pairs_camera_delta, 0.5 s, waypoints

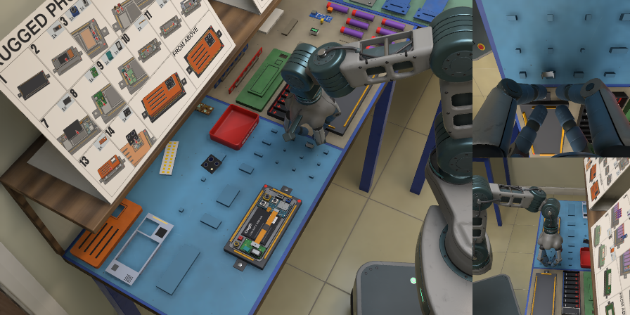R 183 -72 1287, 20 39 90, -27 -86 44, 25, tips 0 -22 157, 22 0 157, 0 22 157, -22 0 157. Base. Camera 1061, -8 -58 -81

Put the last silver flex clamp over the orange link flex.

position x=-15 y=+44 z=-12 rotation rx=-3.5 ry=-5.0 rz=-3.9 grip=-1 thumb thumb_x=+0 thumb_y=+1 thumb_z=+0 index index_x=-1 index_y=+0 index_z=+0 ring ring_x=+0 ring_y=+0 ring_z=+0 | base forward=+0 left=+0 turn_left=+0.0
